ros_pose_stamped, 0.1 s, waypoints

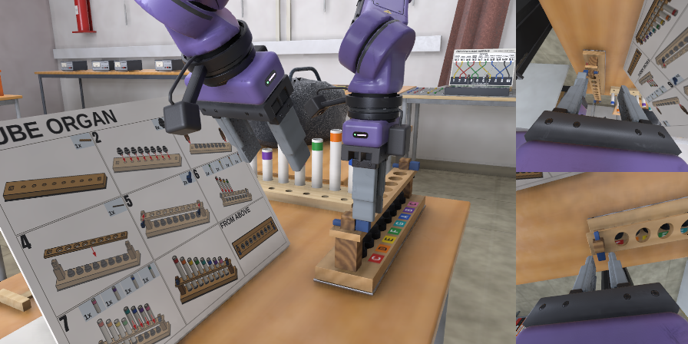R 308 53 120, 0 1 -100, 5 -100 -1, 26. L 380 180 216, -7 -57 -82, 99 -11 0, 62. Base. Camera 117 603 330, 54 -80 -27, -83 -55 -2
right_pose: {position: {x: 0.3081, y: 0.0532, z: 0.1203}, orientation: {x: -1.000, y: -0.026, z: -0.002, w: 0.004}}
right_gripper: {position: 0.0259}
left_pose: {position: {x: 0.3802, y: 0.1803, z: 0.2160}, orientation: {x: 0.711, y: 0.636, z: -0.226, w: 0.199}}
left_gripper: {position: 0.0616}
base: {forward: 0.0000, left: 0.0000, turn_left: 0.000}

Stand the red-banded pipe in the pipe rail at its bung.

right_pose: {position: {x: 0.3170, y: 0.0379, z: 0.1562}, orientation: {x: -1.000, y: -0.026, z: -0.002, w: 0.003}}
left_pose: {position: {x: 0.3802, y: 0.1801, z: 0.2161}, orientation: {x: 0.711, y: 0.636, z: -0.226, w: 0.199}}
base: {forward: -0.0003, left: 0.0000, turn_left: -0.001}
